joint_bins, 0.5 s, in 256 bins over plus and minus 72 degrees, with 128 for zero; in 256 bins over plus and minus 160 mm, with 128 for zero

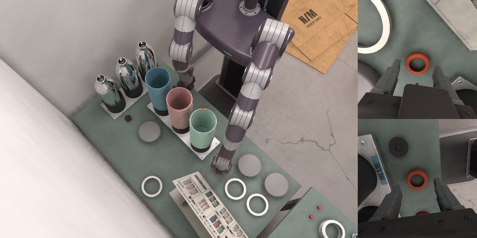R joints -28 82 43 74 0 -19 -62, 248 -88 57, 0 0 -100, -100 0 0, 64. L joints 23 113 -4 50 0 20 -1, 440 347 29, 0 0 -100, 38 -93 0, 66. Torso joints 848. Base. Camera 754 446 1574, -22 -27 -94, -71 70 -4

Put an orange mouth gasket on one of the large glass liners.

127 136 125 120 128 130 129 173 128 134 126 121 128 131 127 180 128 128 128 128
